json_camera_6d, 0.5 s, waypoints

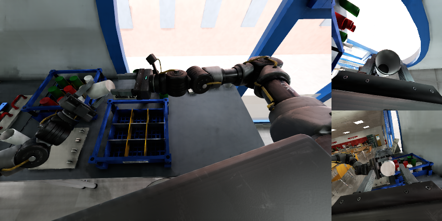R -170 -95 449, -100 0 9, 5 -81 58, 68. L -263 -83 487, 60 -76 24, -40 -55 -73, 56. Base. Head -17 54. Camera 1450, 0 -58 -81
{"right": {"position": [-0.170, -0.095, 0.449], "rotation": [-0.067, -0.585, -0.808, 0.053, -0.811, 0.582], "gripper": 0.068}, "left": {"position": [-0.263, -0.083, 0.487], "rotation": [-0.692, -0.341, 0.637, -0.403, -0.550, -0.732], "gripper": 0.056}, "base": [0.000, 0.000, 0.000], "head": [-0.299, 0.949]}

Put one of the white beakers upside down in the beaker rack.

{"right": {"position": [-0.214, -0.087, 0.466], "rotation": [-0.067, -0.584, -0.809, 0.045, -0.812, 0.582], "gripper": 0.068}, "left": {"position": [-0.263, -0.083, 0.488], "rotation": [-0.691, -0.342, 0.637, -0.403, -0.549, -0.732], "gripper": 0.046}, "base": [0.000, 0.000, 0.000], "head": [-0.299, 0.949]}
